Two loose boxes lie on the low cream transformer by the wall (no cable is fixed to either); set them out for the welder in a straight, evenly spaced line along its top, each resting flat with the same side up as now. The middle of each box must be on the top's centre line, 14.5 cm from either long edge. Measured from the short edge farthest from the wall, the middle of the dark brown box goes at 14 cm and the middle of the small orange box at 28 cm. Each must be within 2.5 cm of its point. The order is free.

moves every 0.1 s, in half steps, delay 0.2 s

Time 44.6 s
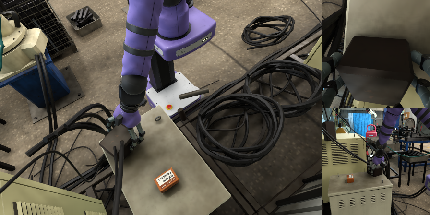C557 R445656322463590476578516440093t518445647i518554647m482554647r482447646e496531376

Rt500503500m500495500
Rt500499500i500497501m500499500r500501500
Rt500508500i500483500m500485500r500515500
Rt500519499i500469498m500471497r500529498
Rt500525498i500462495m500463494r500538495
R500498500
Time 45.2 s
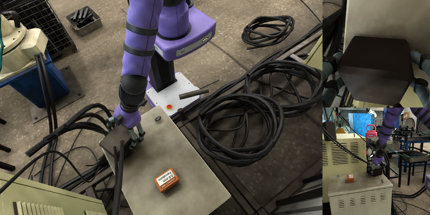C557 R445656322464590476578516440087t518449647i518552647m482550647r482448647e496531376

R504496499i500463495m500464494
R511494499
R521494498
R534496497
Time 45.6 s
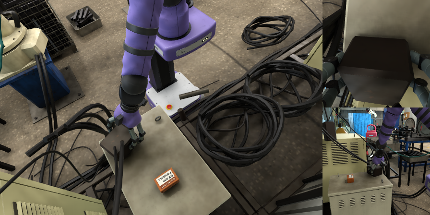C557 R445655321464590476578516440083t518452646i518551647m482549647r482450647e496531376

R545496496500490500500
R552496494500480500500
R552498494500476500500
R547498494500476500500
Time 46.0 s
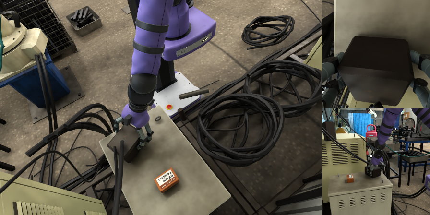C557 R454655320465590475581516444083t518452646i518551647m482549647r482450647e501530377

R540498497500478500500
R532498496498482499500
R526498497498490499500
R517498499500496500500
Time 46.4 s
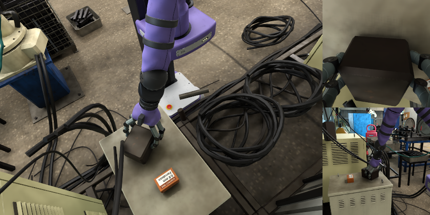C557 R464655319470590469590516459083t518452646i518551647m482549647r482450647e504529378

R509498498500498500500
R502498499
hold
hold
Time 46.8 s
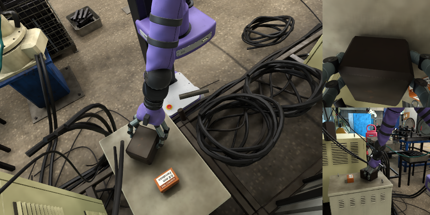C557 R467655318471590468591515462083t518452646i518551647m482549647r482450647e506529379

R499500502
R499504502
R500504500
R500502500
hold
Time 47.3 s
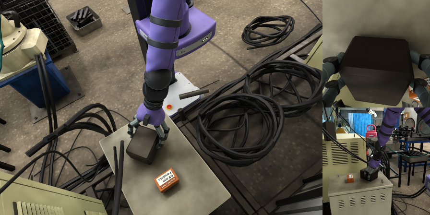C557 R467656319471590468591515462083t518452646i518551647m482549647r482450647e506529379

hold
R500502500t500511500i500481500m500481499r500518500
Rt501500500i500500501m500500501r500500501
Rt500499500i500501500m500501500r500499500
Rt500499500i500501500m500501500r500499500
Rt500499500i500501500m500501500r500499500
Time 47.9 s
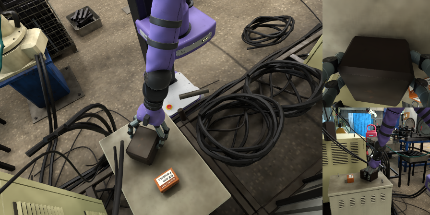C557 R467656318472590467591515462087t519450646i518553647m482551647r482448647e506529378

Rt500499500i500501500m500501500r500499500
Rt500492500i500507500m500508500r500493500
Rt500491500
Rt500494500i500504500r500496500
Ri500499500
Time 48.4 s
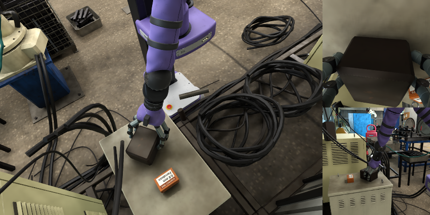C557 R467656318471590467591515462095t519446646i518557647m482554647r482444647e506529378

Rt500501501i500499500
Rt500501501
R501492504t500496500i500504500m500504500r500496500
R506480508
R513460514
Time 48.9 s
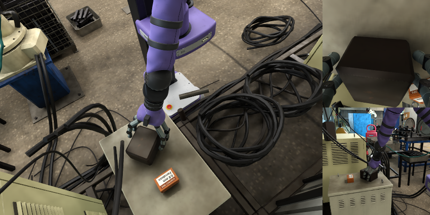C557 R467656318471590468591515462103t519440647i518560647m482560647r482440647e507529378

R517442519
R520426524
R522416527
R522416525t500495500i500505500m500506500r500494500
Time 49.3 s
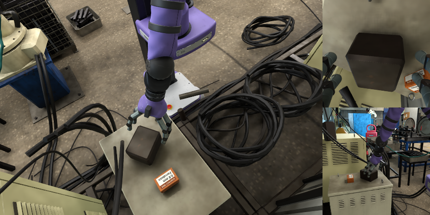C557 R470646322471590467591515462111t519436647i518563647m482563647r482437647e507523385

R519422522t500490500i500511500m500511500r500489500
R516436517502500501500
R511452513
R508470508
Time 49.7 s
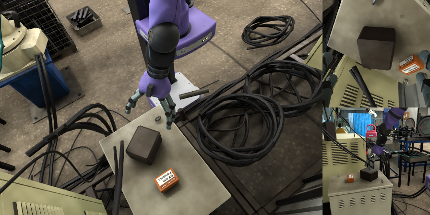C557 R474628327471590467591515462126t519428647i518572647m482572647r482428647e505512402

R503488503
hold
hold
hold
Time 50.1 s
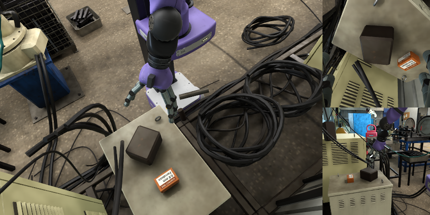C557 R476623329471590468591516462126t519426647i518575647m482574647r482426647e504509409

hold
hold
hold
hold
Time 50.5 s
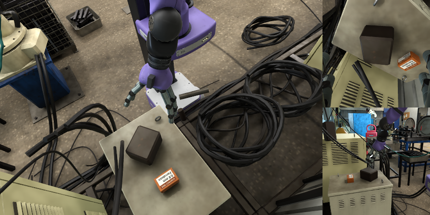C557 R476623328471590468591516462126t519426647i518575647m482574647r482426647e504509408

hold
hold
hold
hold
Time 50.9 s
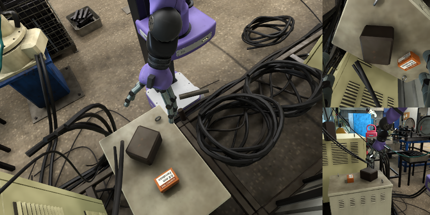C557 R476623328471590468591516462126t519426647i518575647m482574647r482426647e504509408

done
